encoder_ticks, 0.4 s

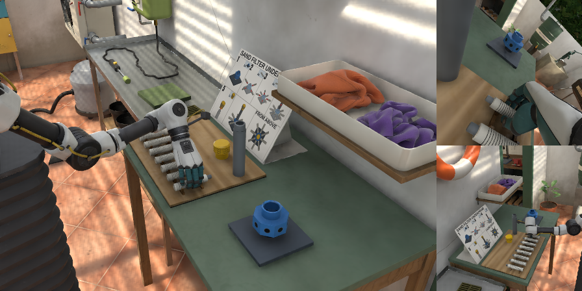R joints 35 -8 56 -43 -103 105, 516 -261 36, -1 0 -100, -26 -97 1, 19, tips 15 30 124, 21 63 126, 4 64 126, -13 64 122, -28 59 109. Torso joints 430. Base. Camera -145 -1118 832, 57 63 -53, 74 -67 -1
2447,1951,2680,1561,881,3248,19,15,30,124,21,63,126,4,64,126,-13,64,122,-28,59,109,430,0,0,2048

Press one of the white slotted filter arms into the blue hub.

2448,1948,2706,1555,860,3231,4,17,51,117,20,49,121,4,57,123,-12,61,121,-28,58,109,430,0,0,2048
